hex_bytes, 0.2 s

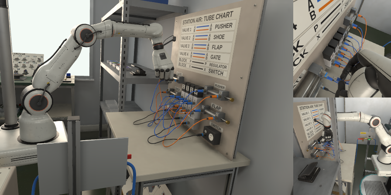R 138 189 1217, 14 89 44, 31 39 -87, 0, tips 25 53 155, 26 78 157, 9 64 89, -15 62 79, -31 60 72. Base. Camera 1311, 2 24 97, 100 -8 0

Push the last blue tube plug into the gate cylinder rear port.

83381182D800800800FF7800800800800800800800800800800800800800800800800800800
